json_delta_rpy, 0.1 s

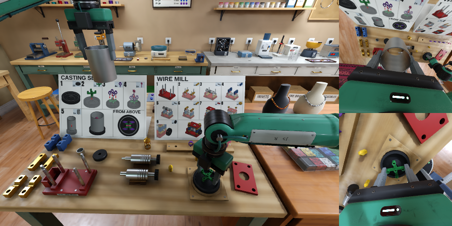R 464 -91 909, -1 -1 -100, -66 -75 1, 51. L 614 272 1255, 1 0 -100, 0 -100 0, 76. Base. Camera 143 9 1367, 83 8 -55, 9 -100 0

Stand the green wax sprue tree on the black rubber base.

{"right": {"position": {"x": 0.3, "y": 0.1, "z": 2.8}, "grip": 0.37}, "left": {"position": {"x": 0.5, "y": 0.1, "z": -0.3}, "grip": 0.59}}
